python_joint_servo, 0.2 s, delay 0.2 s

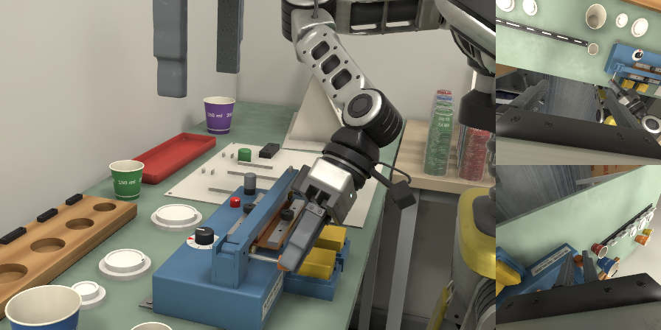R joints 85 -15 -116 108 -144 60 -29, 256 209 923, 33 53 -79, 0 83 56, 16. L joints 160 85 -129 116 -71 115 -147, 302 393 1182, 0 0 -100, 0 -100 0, 110. Torso joints 476. Base. Camera 122 837 1261, 28 -90 -32, -95 -31 4
right.servo_j([1.484, -0.267, -2.020, 1.879, -2.519, 1.045, -0.501])
right.gripper.move(0.016)
left.servo_j([2.797, 1.490, -2.260, 2.022, -1.243, 2.009, -2.567])
left.gripper.move(0.110)
torso.move(0.476)
base.move(0.000, 0.000, 0.000)

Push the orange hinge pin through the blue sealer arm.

right.servo_j([1.486, -0.264, -2.019, 1.872, -2.515, 1.037, -0.508])
right.gripper.move(0.000)
